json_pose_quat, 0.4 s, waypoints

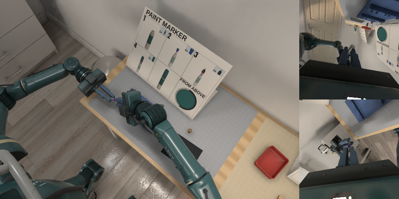R 448 116 182, 1 77 -64, -47 -56 -68, 8. L 448 179 132, 0 -100 -9, 100 0 0, 10. Base. Camera 286 -167 898, 31 26 -91, 65 -76 0
{"right": {"position": [0.448, 0.116, 0.182], "rotation": [0.411, -0.879, 0.222, 0.099], "gripper": 0.008}, "left": {"position": [0.448, 0.179, 0.132], "rotation": [0.479, 0.522, 0.522, -0.475], "gripper": 0.010}, "base": [0.000, 0.000, 0.000]}

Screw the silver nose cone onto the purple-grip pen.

{"right": {"position": [0.449, 0.115, 0.182], "rotation": [0.354, -0.758, 0.498, 0.230], "gripper": 0.023}, "left": {"position": [0.448, 0.178, 0.131], "rotation": [0.478, 0.522, 0.522, -0.475], "gripper": 0.000}}
